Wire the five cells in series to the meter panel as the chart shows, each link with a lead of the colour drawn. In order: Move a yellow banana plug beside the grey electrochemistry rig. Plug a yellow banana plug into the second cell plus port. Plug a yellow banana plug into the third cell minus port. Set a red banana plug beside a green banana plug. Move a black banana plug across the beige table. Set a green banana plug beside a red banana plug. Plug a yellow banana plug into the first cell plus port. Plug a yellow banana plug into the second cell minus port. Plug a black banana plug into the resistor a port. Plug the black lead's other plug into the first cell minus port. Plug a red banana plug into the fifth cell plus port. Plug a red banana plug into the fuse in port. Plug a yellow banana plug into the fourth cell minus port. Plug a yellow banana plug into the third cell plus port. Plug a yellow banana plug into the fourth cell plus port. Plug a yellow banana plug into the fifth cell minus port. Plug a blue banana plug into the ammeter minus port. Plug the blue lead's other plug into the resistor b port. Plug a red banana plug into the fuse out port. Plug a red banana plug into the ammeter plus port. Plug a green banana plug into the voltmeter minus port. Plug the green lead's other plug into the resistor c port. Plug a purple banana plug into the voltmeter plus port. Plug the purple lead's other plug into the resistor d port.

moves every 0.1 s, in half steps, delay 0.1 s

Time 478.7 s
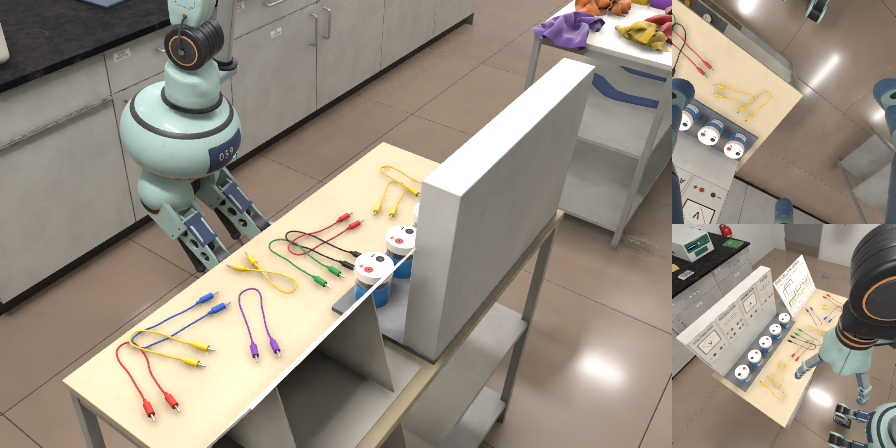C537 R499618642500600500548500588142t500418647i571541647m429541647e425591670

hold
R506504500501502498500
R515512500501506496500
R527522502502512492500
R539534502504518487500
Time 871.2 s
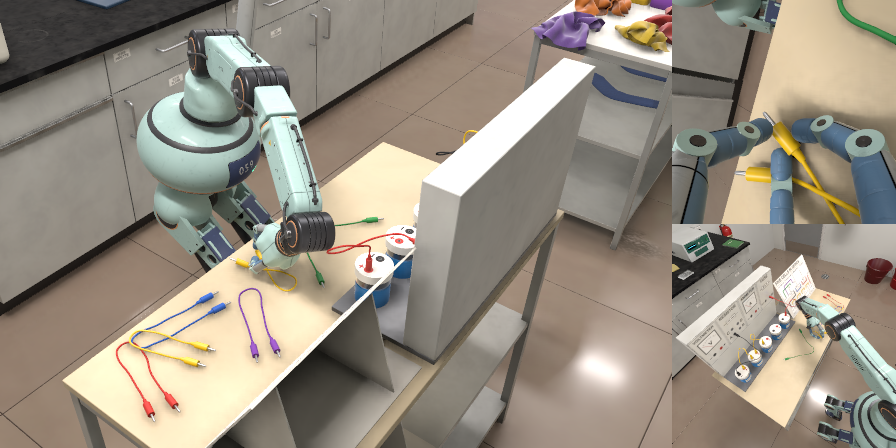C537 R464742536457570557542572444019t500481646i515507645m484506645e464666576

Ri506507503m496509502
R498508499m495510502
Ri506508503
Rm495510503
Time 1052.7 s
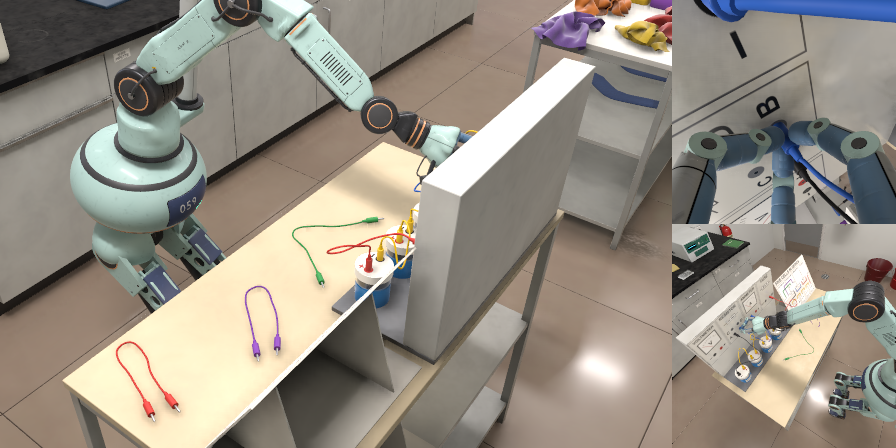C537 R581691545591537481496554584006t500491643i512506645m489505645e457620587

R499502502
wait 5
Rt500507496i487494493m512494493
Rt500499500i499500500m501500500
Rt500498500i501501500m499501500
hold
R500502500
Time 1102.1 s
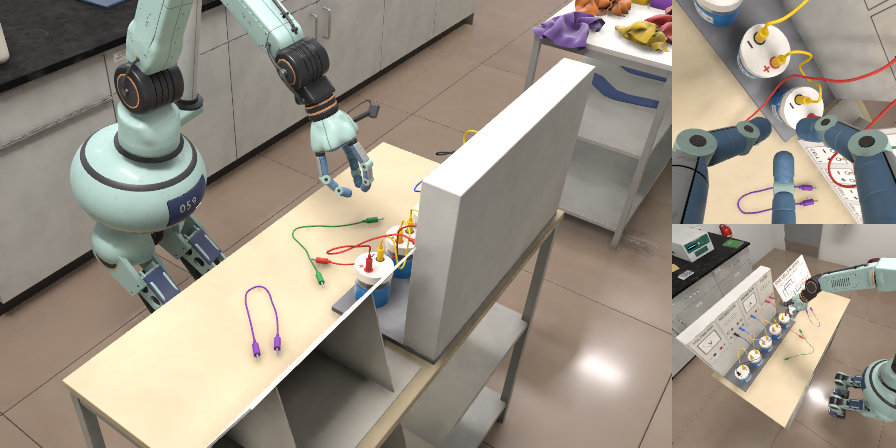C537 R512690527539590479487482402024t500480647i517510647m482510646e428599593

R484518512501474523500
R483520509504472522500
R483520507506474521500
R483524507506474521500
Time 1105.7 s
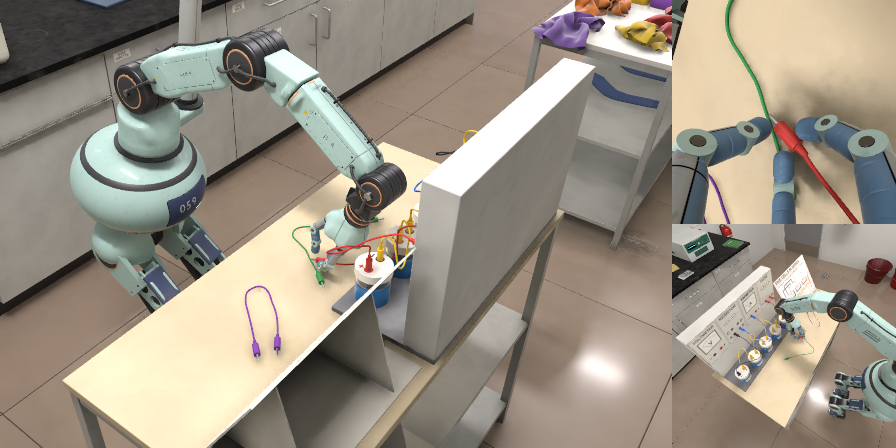C537 R497740533458588524573548451024t500480647i517510647m482510646e463644566

R500506500
R500506500
hold
R498504499
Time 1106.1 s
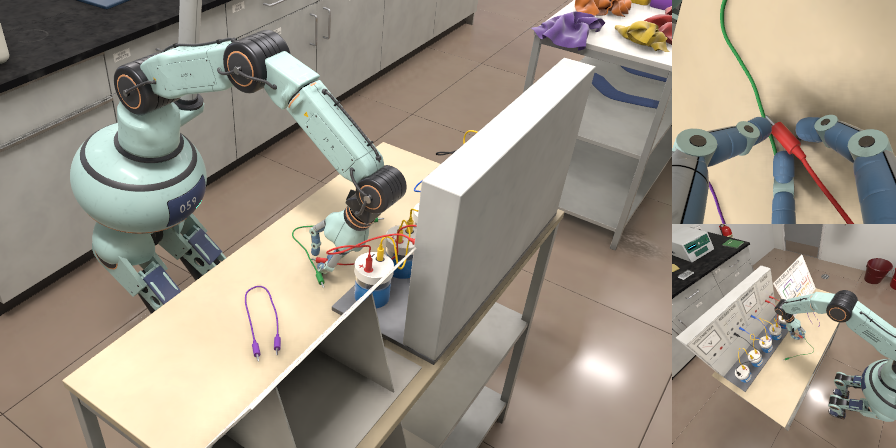C537 R497741533458588524573548451024t500480647i517510647m482510646e464645566

hold
hold
R500502500
Ri501501500
hold
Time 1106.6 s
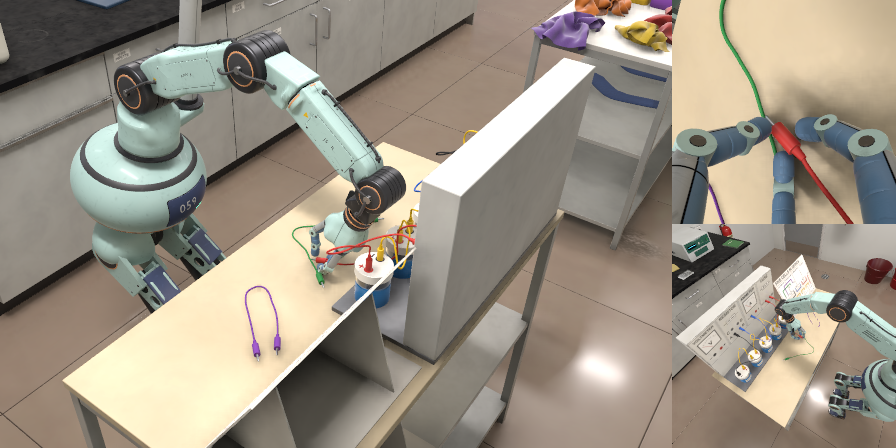C537 R497741533458588524573548451024t500480647i517509646m482510646e464645566

Ri501502501
hold
Ri501503501
hold
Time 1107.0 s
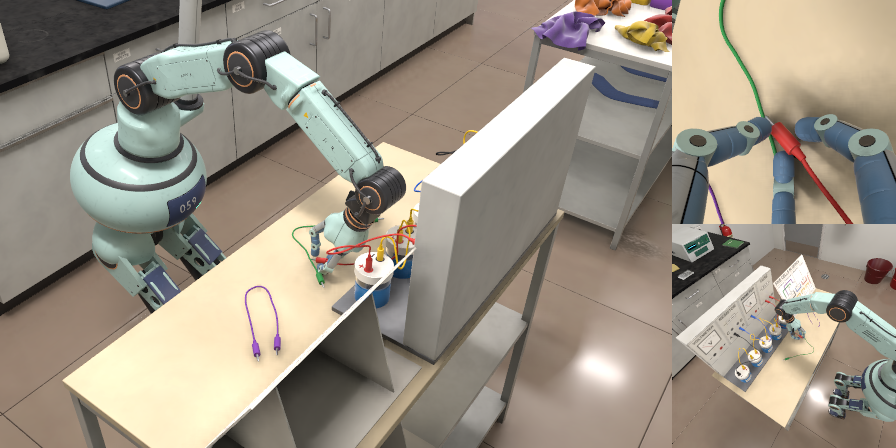C537 R497741533458588524573548451024t500480647i517509646m482510646e464645566

R500504500t500503499i499501500m501500500
R500506500t500506498i495498498m505497498
R498506499t500508496i492496496m509495496
R498508499t500508497i490495496m510495496
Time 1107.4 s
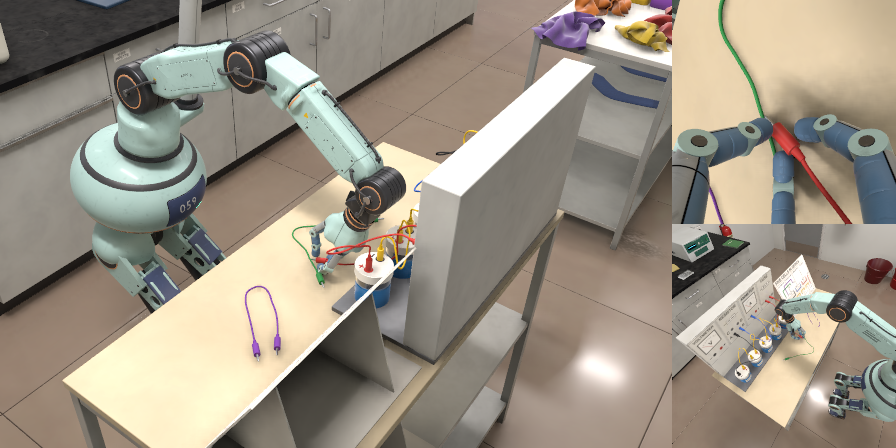C537 R497742533458588524573548451017t500484646i515508645m485508645e464645566

Rt500504498i495498498m505498498
Ri495498499
Rt500504498i495498498m505498498
Rt500505498i494497497m506497497
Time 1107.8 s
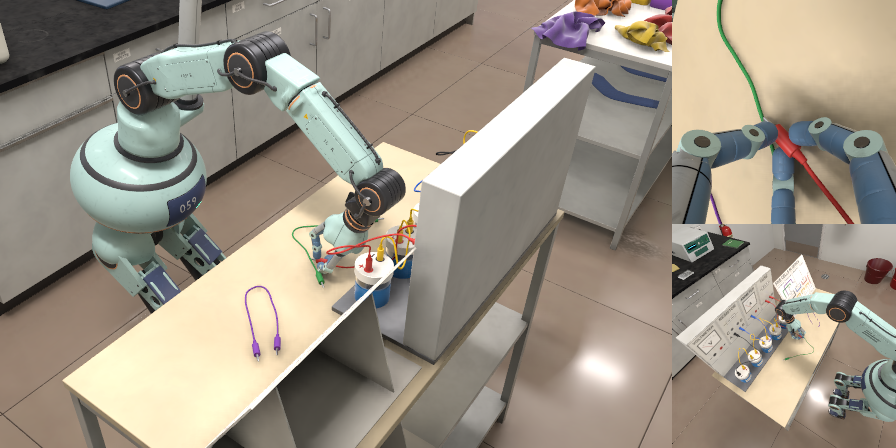C537 R497742533458588524573548451012t500486645i512506644m487507644e464645565

hold
hold
hold
hold
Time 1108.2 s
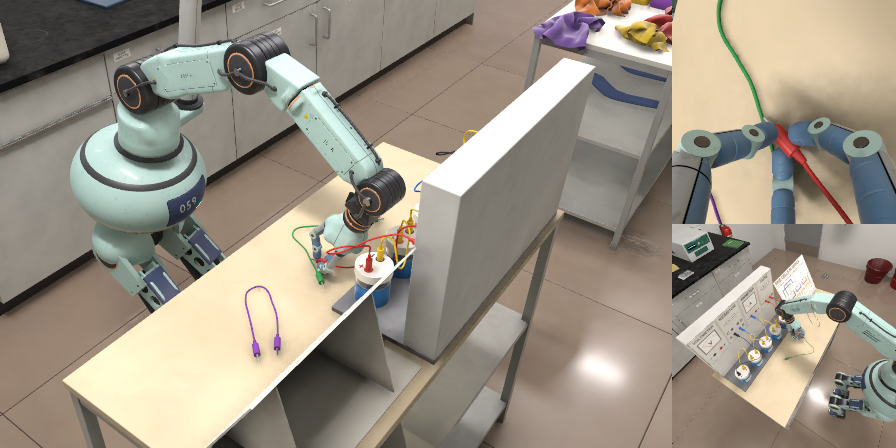C537 R497742533458588524573548451012t500486645i512506644m487506644e464645565

R500500500
R500496500
R500494500
R500490500
R500484500t500502499i493498497m507497497
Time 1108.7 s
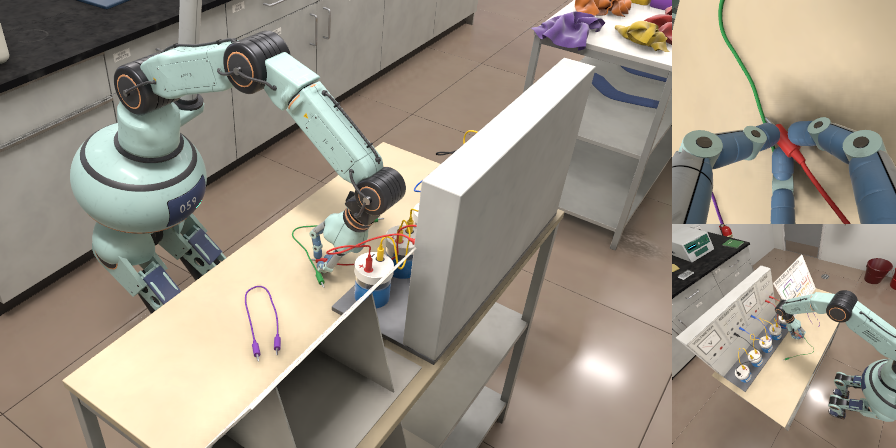C537 R497741533458588524573548451010t500488644i512506644m487506644e463645566

R500480500t500501500
R499480502m507498497
R499480502i493499497
R500482500
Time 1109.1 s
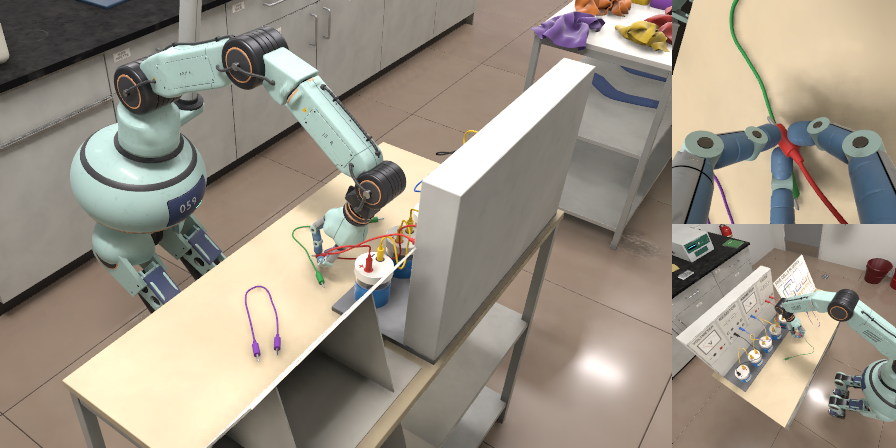C537 R497737533458588524573548451010t500489644i512505644m487506644e463642566

R501486498m508499496
hold
hold
Ri492499497
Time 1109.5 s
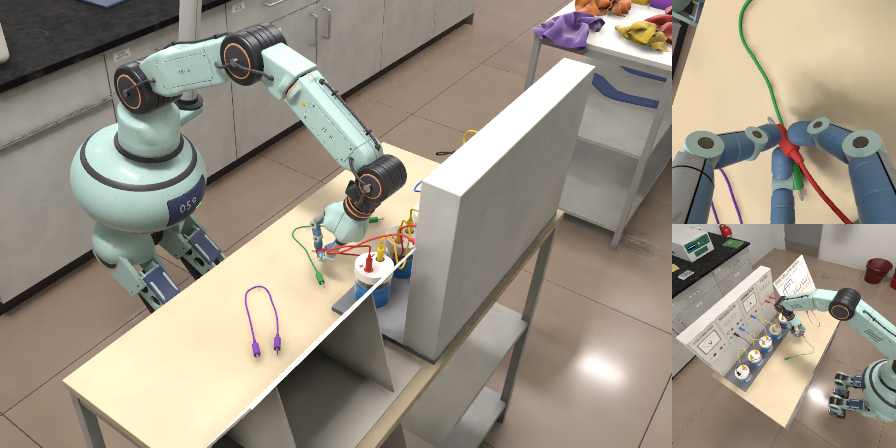C537 R497735533458588524573548451009t500489644i512505644m487506644e462641567

Rm508499497
R500498500i492500497
R500486500498500499500
R501474498497502497500
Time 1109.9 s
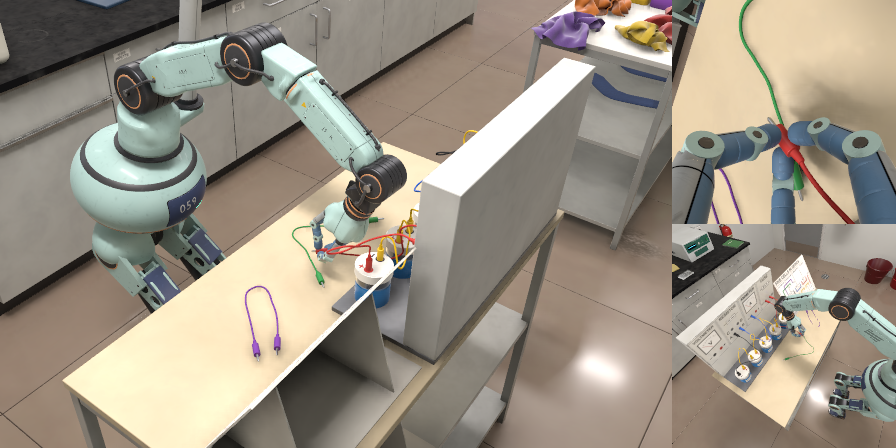C537 R497734533458588523573548451010t500489644i512506644m487506644e462641567

R500462500498508493500
R498458499499516491500m509499496
R499464498499524489500i492499496
R499476498499530489500t500499500
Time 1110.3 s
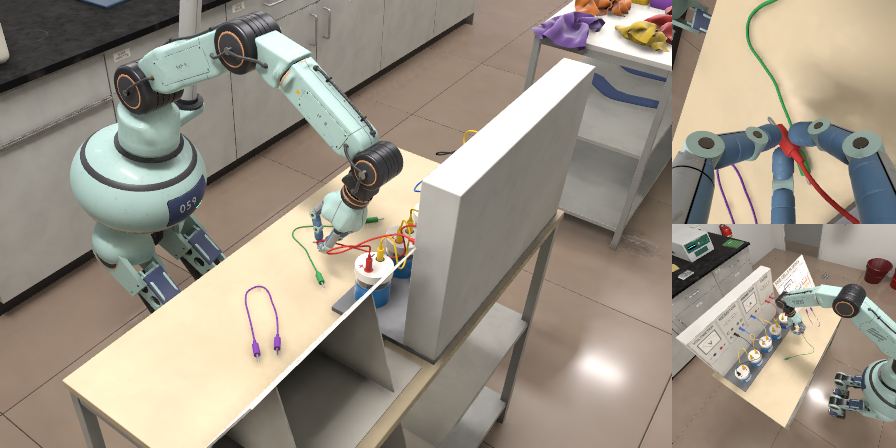C537 R497726533465590525571543444010t500489644i512506644m487507645e458633568

R498478499500532487500
R496474501500532487500
R496470501501532490500t500502499i494497497m506497497
R496470499501534490500
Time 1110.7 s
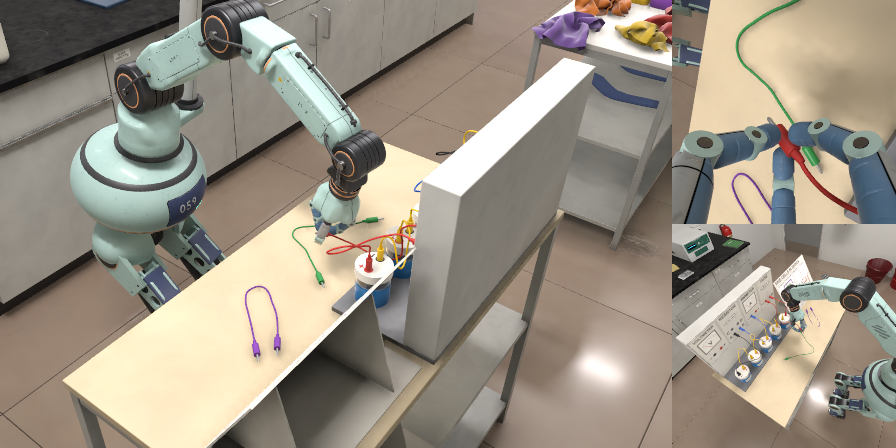C537 R497721533480593531559537428010t500488644i512506644m487507644e452627568

R496470499502534488500
R496472501503532490500m507498497
R496472501503532490500
R498472499503532490500i494499497
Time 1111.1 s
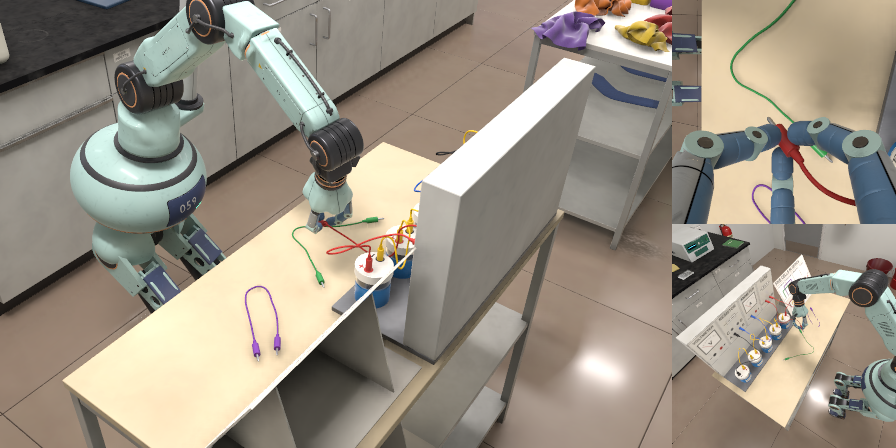C537 R497715533495593536542534416010t500489644i512505644m487506644e445620569

R498470499503532490500
R498472499505534491500i493499497
R498474499505534491500
R501474498505532491500
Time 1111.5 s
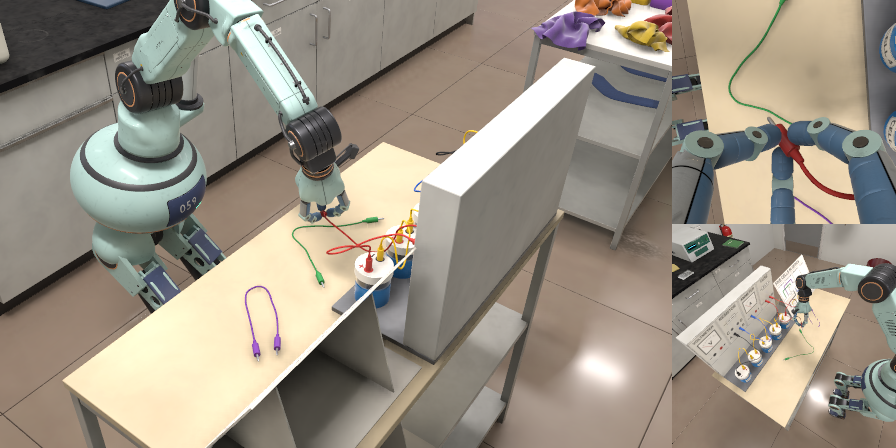C537 R497709533511592537522534409009t500489644i512505644m487506644e439614572

R502472501505532491500
R504472501505532491500
R502470501505532491500m507499497
R502472499507534492500
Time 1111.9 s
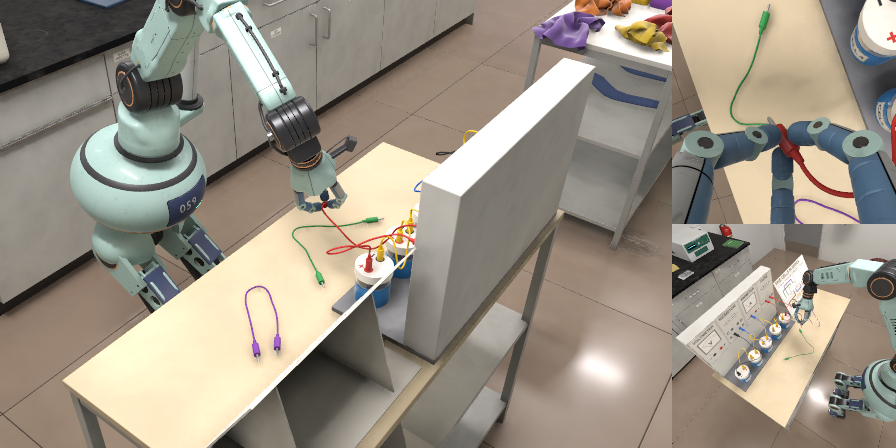C537 R498703533526590536502536407009t500489644i512505644m487506644e434609575

R502472499507534492500
R505472497507532492500
R504474499509532492500
R504474499509532490500
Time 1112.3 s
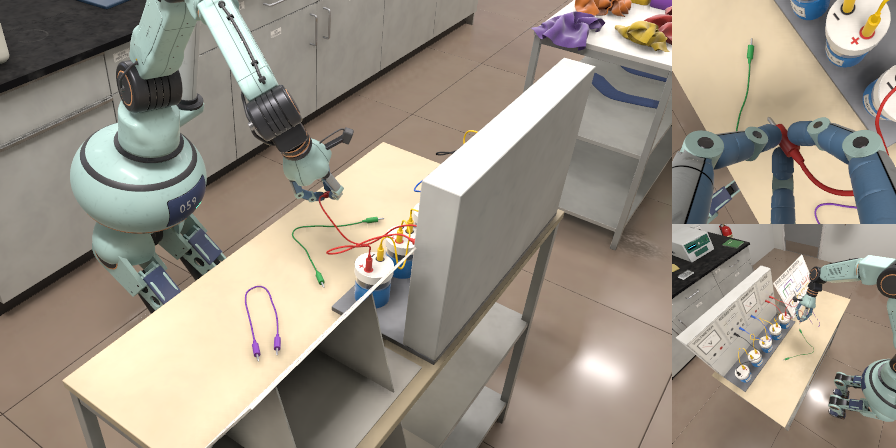C537 R499696533540586532482542411009t500489644i512505644m487506644e430605578

R502476499509532490500
R505476497511532491500
R507478498511532491500
R511478499511532493500
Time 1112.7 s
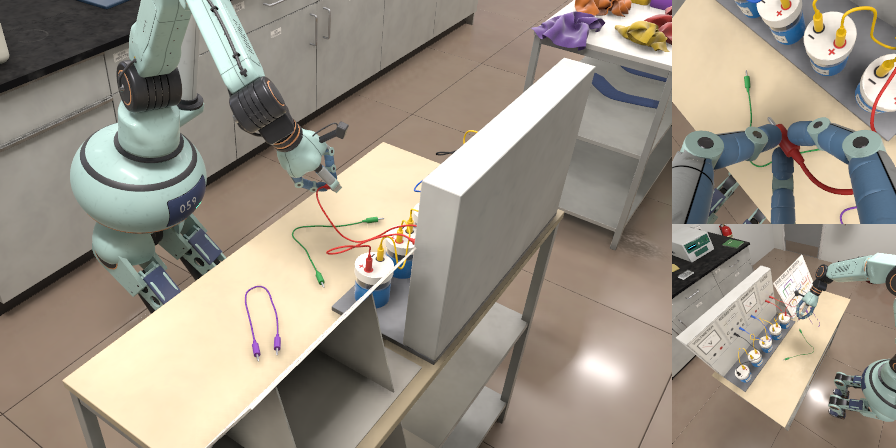C537 R501691532553580527464550421009t500489643i512505644m487506644e426602582

R512478502513530491500i493500498m508499497
R512476502513530491500
R513476498513530491500i492500497
R517476499514530490500i492499496
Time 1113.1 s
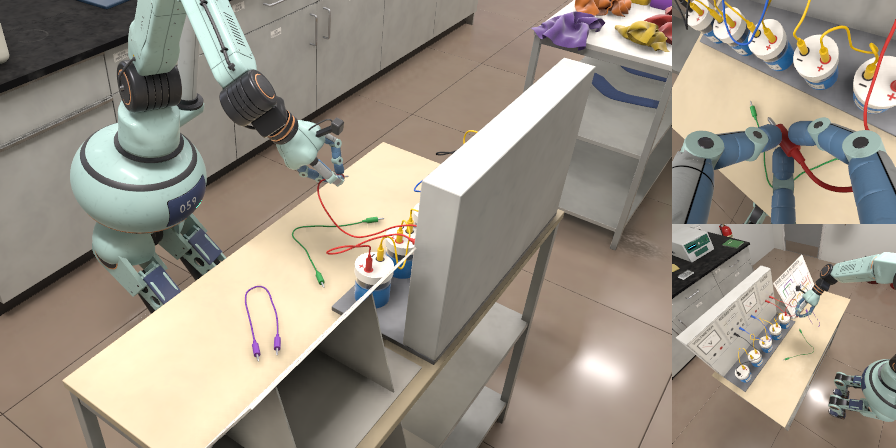C537 R503686532563575521451559436009t500489643i512506645m488507645e424600586

R521476498514530488500
R523474501516528490500
R525476499516528490500
R525480499516528488500
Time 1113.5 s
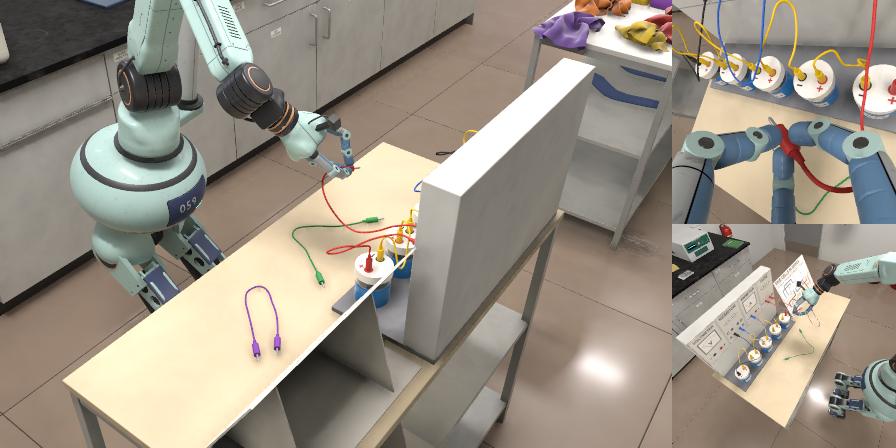C537 R508680531572568514444569455009t500490643i512506644m487507645e422598589

R528482498518528489500
R530484499520526489500m508499496
R527486500520526489500t500500501
R526488497522526490500
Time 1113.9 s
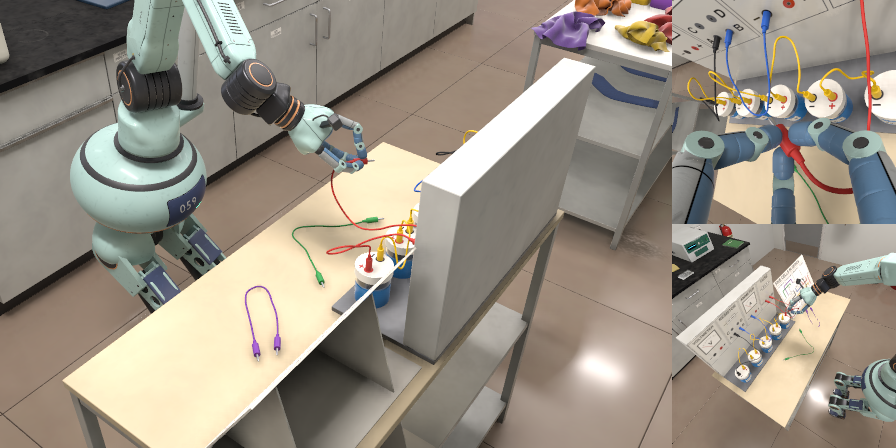C537 R515676531580560508443579477009t500490643i512506644m487507645e422598590

R524492497522524490500
R526498496522524490500t500500499
R528500496524524491500
R529500494523524492500
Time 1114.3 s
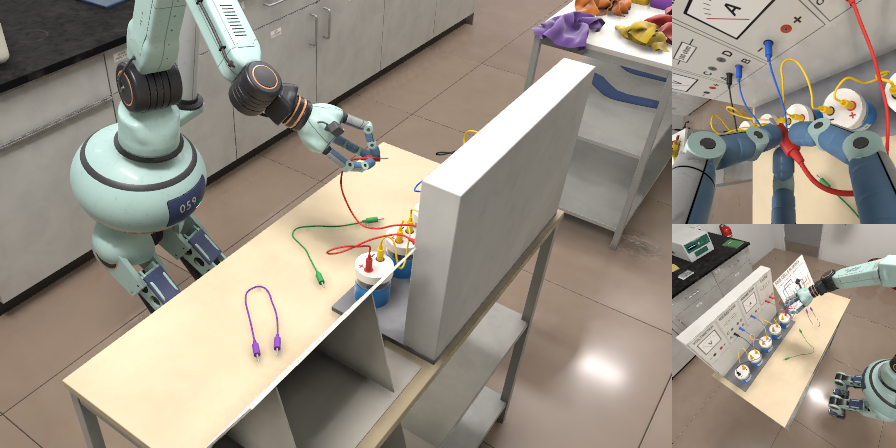C537 R521675530585553502447585502009t500489644i512506644m487507644e424598590

R531500495523524492500
R533502495525522493500t500501500i494497497m506497497
R533504495526522491500
R535502496526522491500
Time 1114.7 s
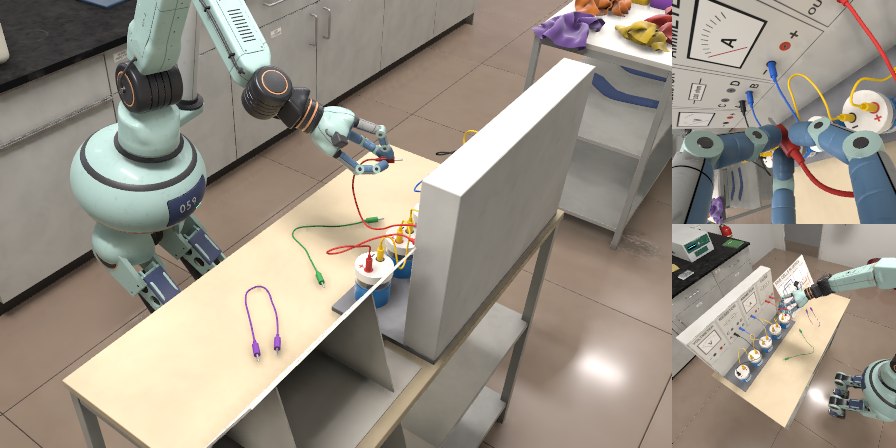C537 R527675529587549497454585526009t500489643i512506644m487506644e427600589

R533502495524522491500i494499497
R530504497523522492500
R529504494525522493500
R529502494526522491500
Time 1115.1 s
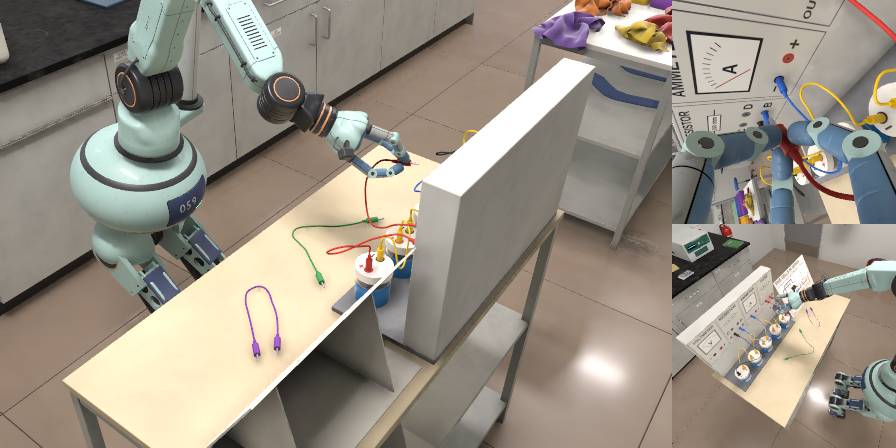C537 R535676527589545491465580549009t500489644i512505644m487506644e430601588

R527502494526522491500m507499497
R527502494526522491500
R525504493525522493500
R524512491525520493500
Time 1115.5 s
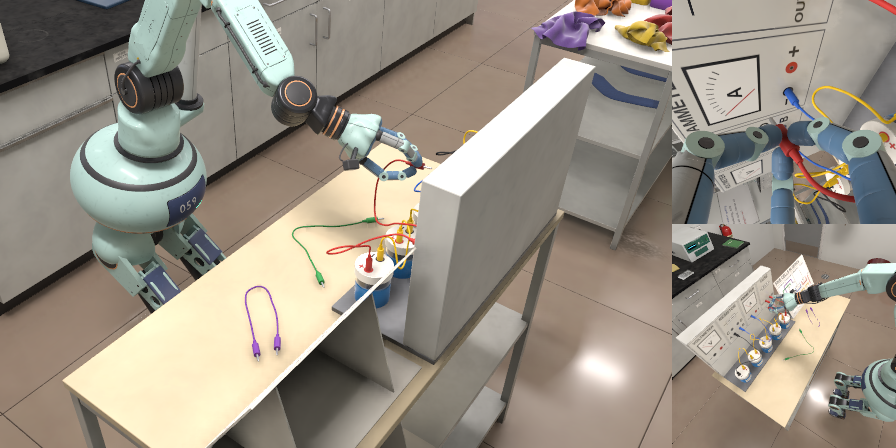C537 R541676526590541485479570568009t500489644i512505644m487506644e433603587

R533528489522516496500
R541544488515510498500
R545552482511504499500
R544550480
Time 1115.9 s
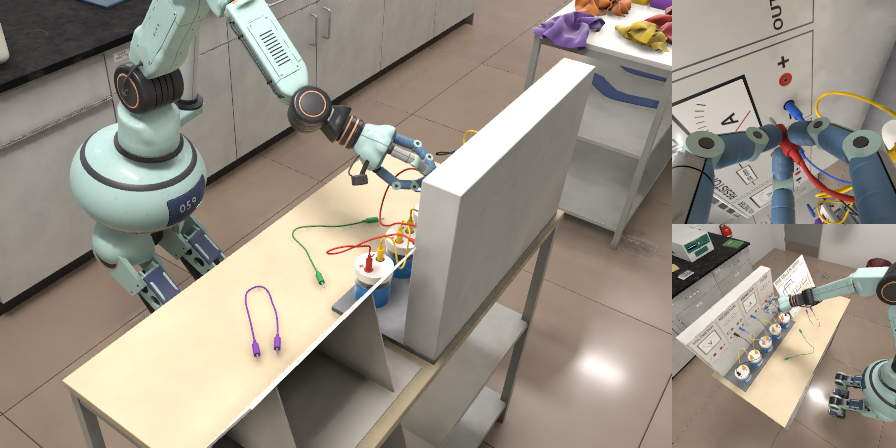C537 R548683523589542482488560579009t500489643i512505644m487506644e440609582

R532540485
R520530489499500502500i493500498
R507514496t500502499
hold
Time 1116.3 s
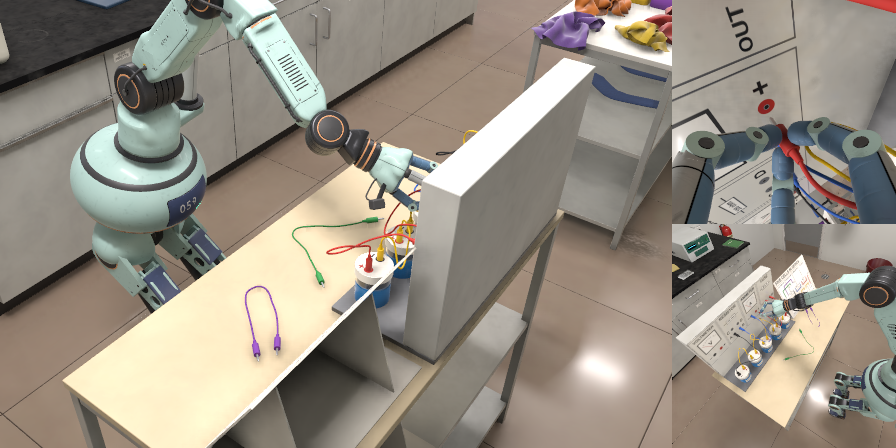C537 R554691520589543483488559580009t500489643i512506644m487506644e445614578

R500500500i493499497
hold
Rt500501500
hold
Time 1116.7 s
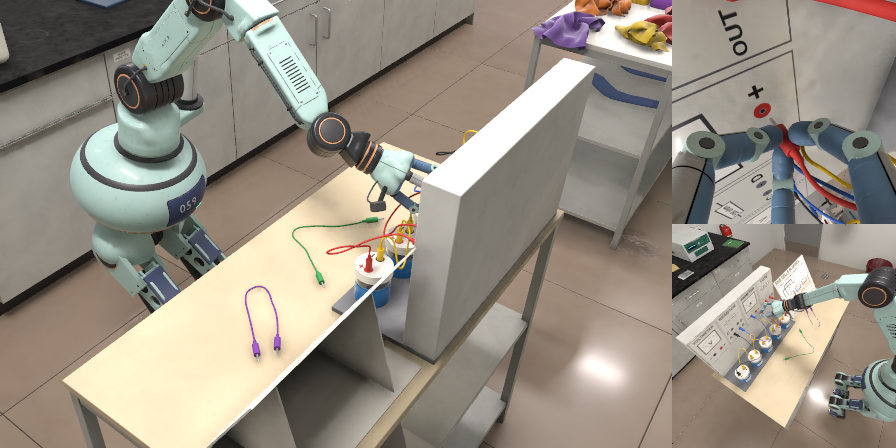C537 R555691520589543482488559580009t500490643i512506644m487506644e445614578

R501498496
R502498492500498500500m507499497
R504498489
R503498490
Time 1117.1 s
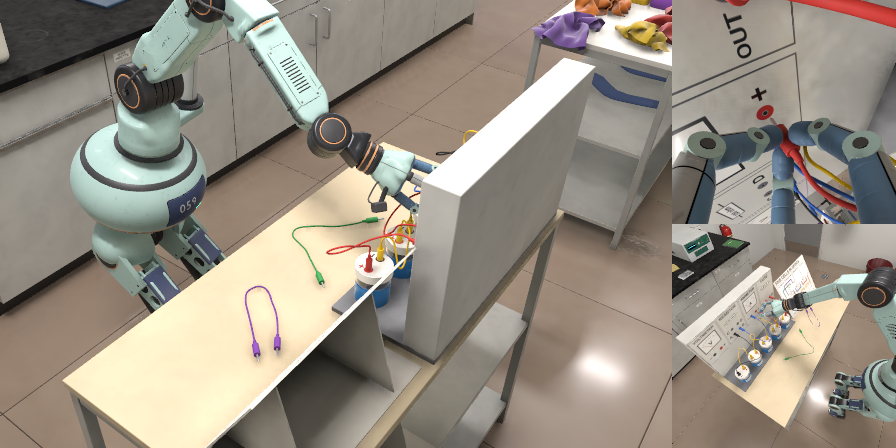C537 R555691518589543483487559580009t500490643i512506644m487506644e446615577

R504498495
R502500499501500498500
hold
hold
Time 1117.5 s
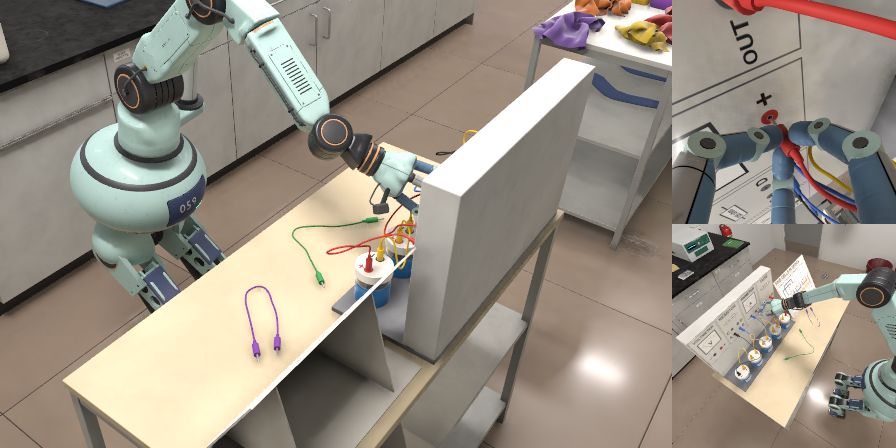C537 R555691518589542483487559580009t500490643i512506644m487506644e446616577

Rm507500497
hold
hold
R502498499m507499497
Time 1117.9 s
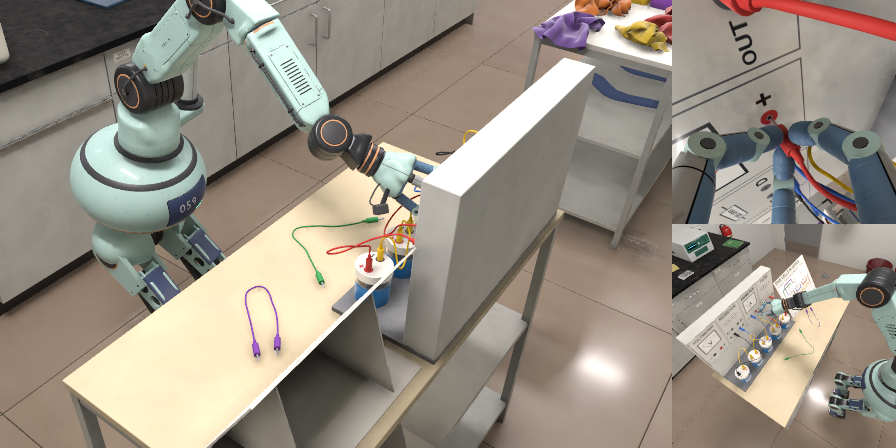C537 R555691518589542483487559580009t500490643i512506644m488507644e446616577

R505498497
R505500497
R505500497i492499496
R506500495
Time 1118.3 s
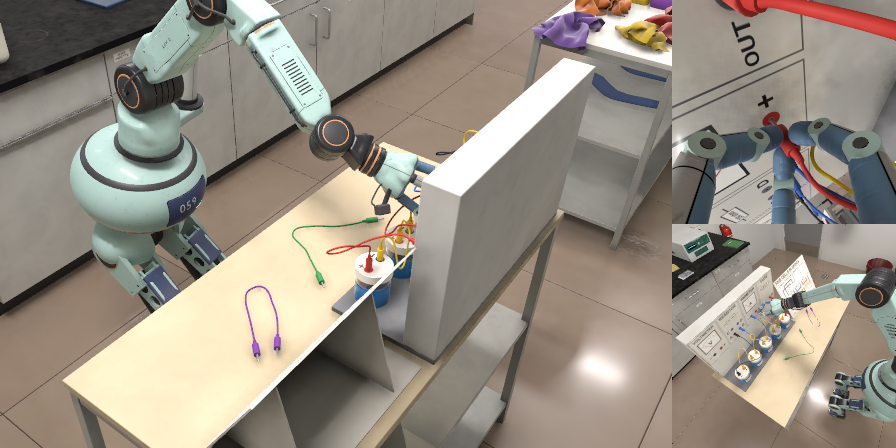C537 R556691517589542483487559580009t500490643i512506644m488507644e446616576

R506500495
hold
R503500497t500500499
R503500497
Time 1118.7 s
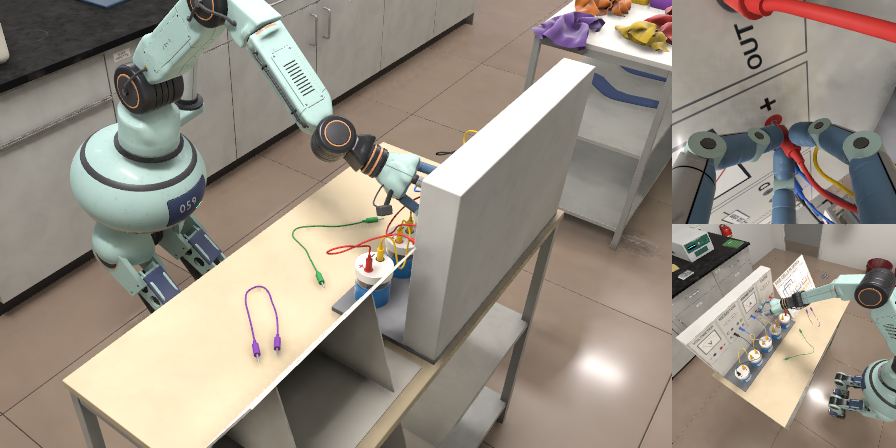C537 R557691517589542483487559580009t500491643i512507644m487507644e447617576

hold
R500500500i494497497m506496497
hold
hold
hold
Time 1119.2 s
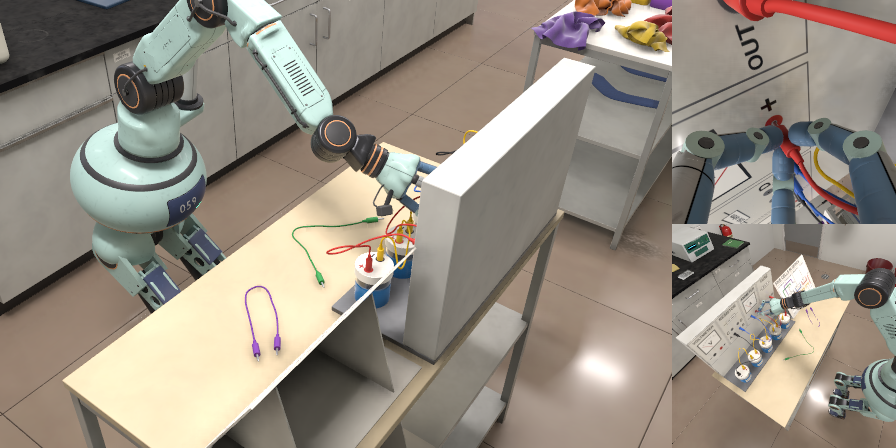C537 R557691517589542483487559580009t500490643i512506644m487506644e447617576

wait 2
Rt500505498i488494493m513494493
R502502499t500511494i480490487m520489487
Rt500511493i480490486m521489486
R504502499t500510494i480491487
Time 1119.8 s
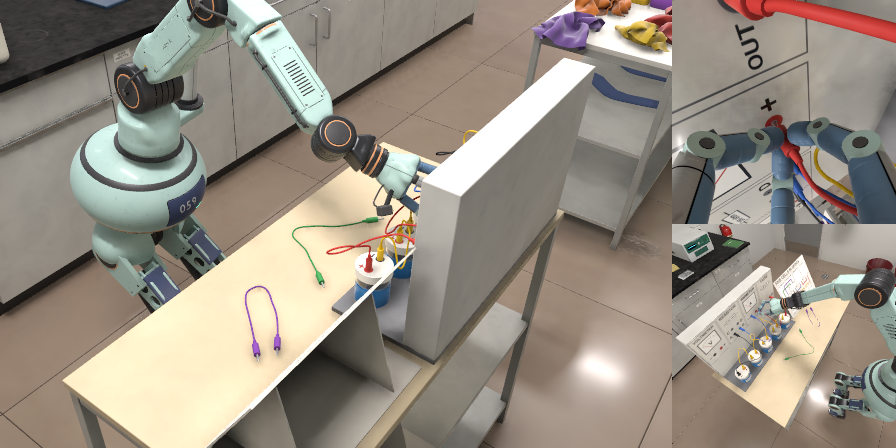C537 R557691517589542483487559580006t500492642i511505643m488505644e447617576

Ri480491487m520491487
R505502497
R506502495
R508502494
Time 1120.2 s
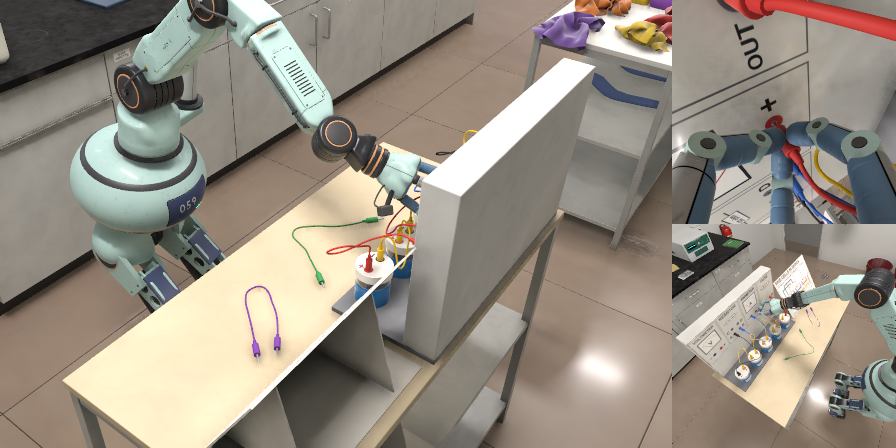C537 R558691517589542483487559580005t500493641i511504643m488505644e447617576

R508500494
R507500496
R507502496m521490486
R508502494
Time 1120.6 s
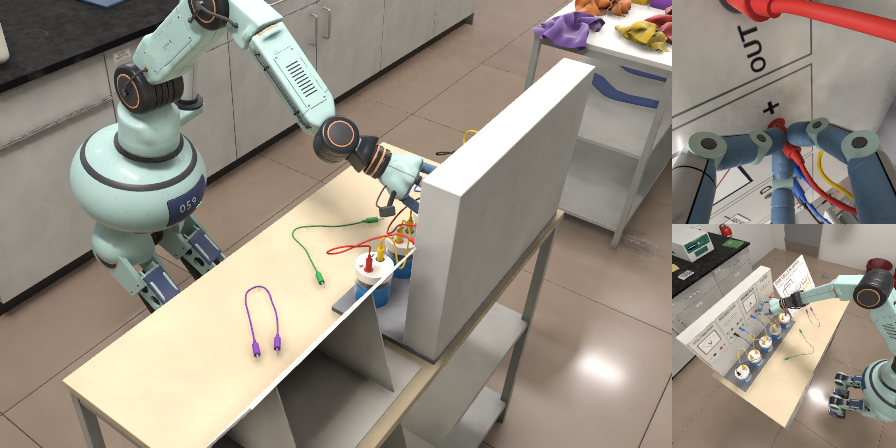C537 R558691516589542483487559580005t500493641i511505643m488506644e448618575

R511502493t500508496i479491487
R511502493
R511502493t500507496
R511502493i479491486
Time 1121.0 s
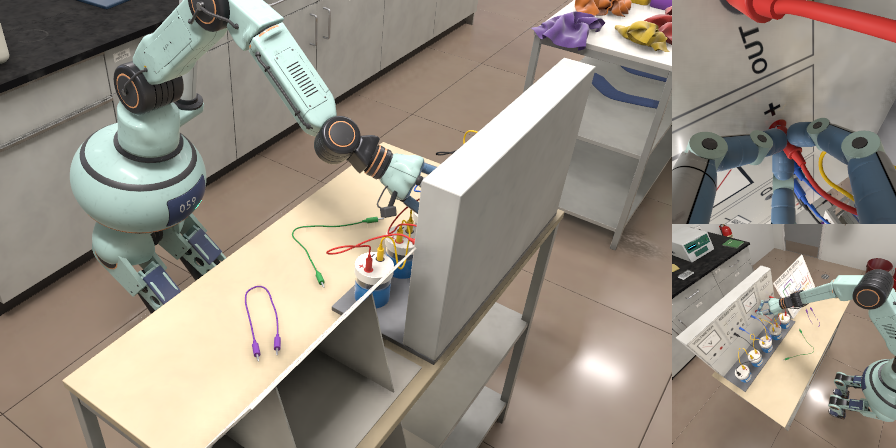C537 R559691516589542484487559580005t500494641i511505643m488506644e448618575

R513502491
R513502491
R512502493m521490486
R511502493
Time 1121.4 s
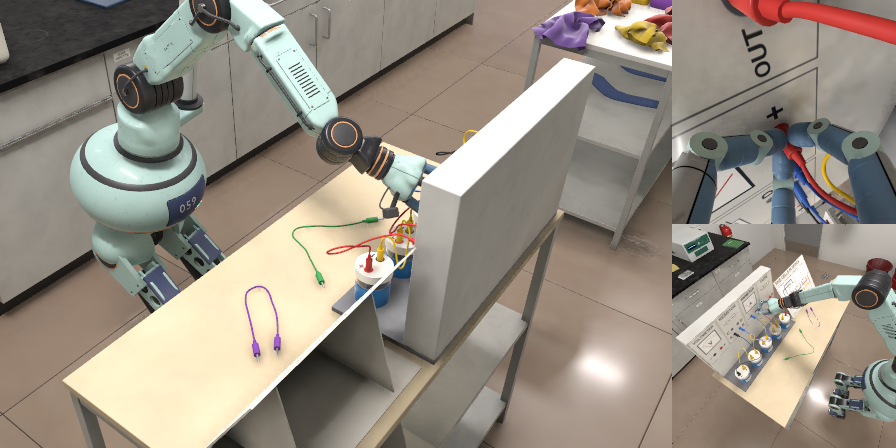C537 R560691515589542484487559580005t500494641i511506643m488506644e449619574

hold
R511502493t500506497
hold
Ri478490486m522489485
hold
Rt500505497
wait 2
R508502494
R503502497m522490485
R501504498
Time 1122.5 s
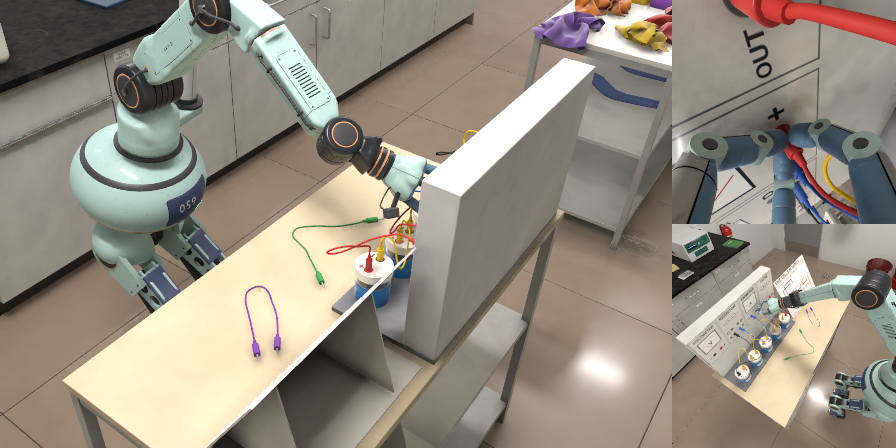C537 R560691515589542484487559580005t500494641i511506643m488507644e449619574

Ri478491485
R501502496i478492486
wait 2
R501502498t500506497m523491485
hold
R498502499
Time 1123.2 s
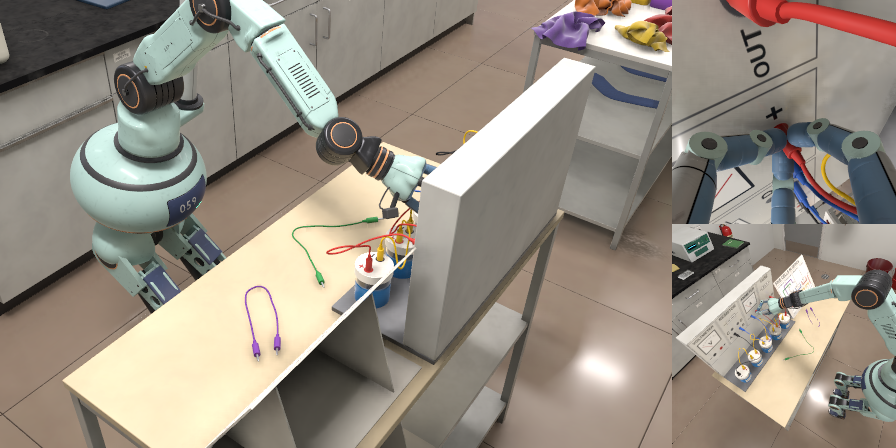C537 R560691515589542483487559580005t500493642i511505643m488506644e448619575

hold
R498502499
R496502501i478493486
hold
hold
R498500499
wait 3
Ri477493485
Rm524492484
hold
hold
Rt500503498i488496493m513496493
Rt500499500i499500500m501500500
Rt500498500i501501500m499501500
Ri501501500
Rm500500499
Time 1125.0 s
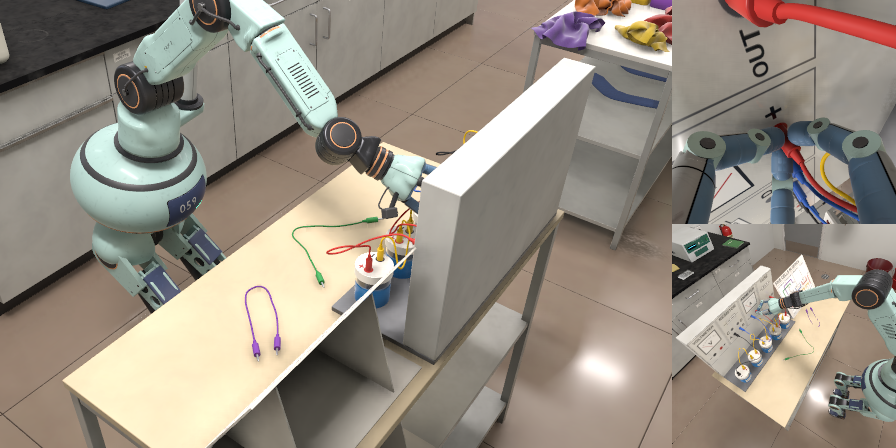C537 R559691515589542483487559580010t500491642i513506644m485507644e448618575

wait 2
R498502501t500498501i502501500m499501500
R497502503
R497500503t500498500i501501500m499502499
R495498503
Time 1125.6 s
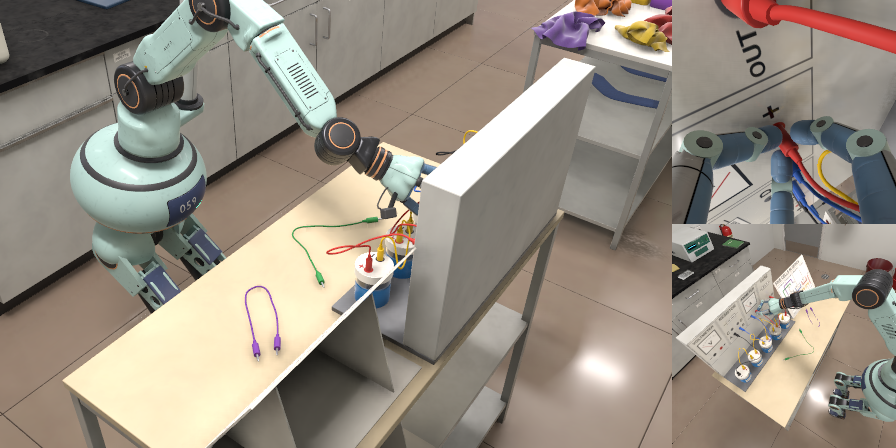C537 R559691516589542483487559580013t500489643i514507644m484507644e448618575

R491492501t500498500m500501500
R485482502t500494502i502502501m499501501
R467464505498500501500t500492503i504503502m498502502
R450450508491498501500t500493503m498502502
